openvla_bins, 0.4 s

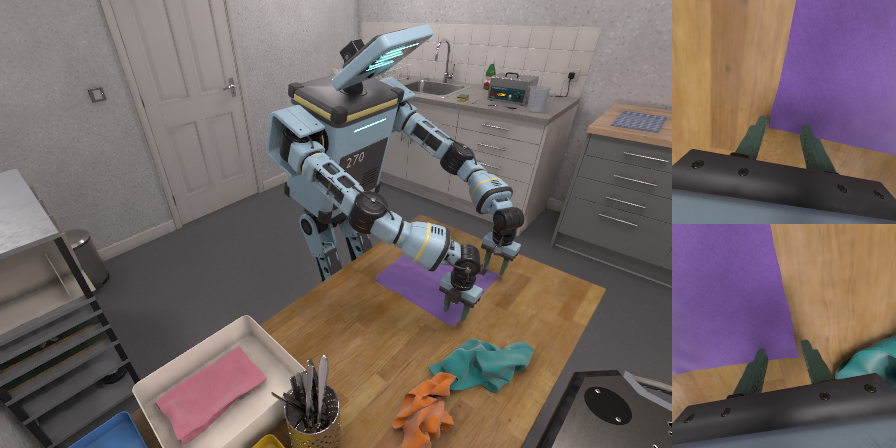R 372 275 1139, 2 83 56, 72 37 -58, 47. L 565 156 1304, 2 83 56, -72 -38 59, 47. Base. Camera 1651, -4 -84 -54

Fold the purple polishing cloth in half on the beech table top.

129 136 132 128 128 128 109 129 138 132 128 128 128 109 128 128 128
